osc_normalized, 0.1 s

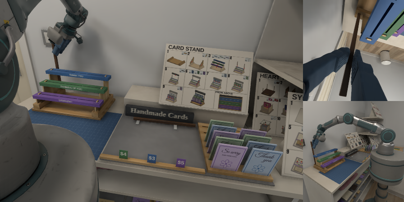R 822 59 257, 19 53 -82, -93 36 1, 10. Base. Camera -216 -193 478, 86 -25 -45, -24 -97 8

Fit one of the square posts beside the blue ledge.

[0.001, 0.000, -0.015, 0.000, 0.000, 0.000, 1.00, 0.000, 0.000, 0.000]
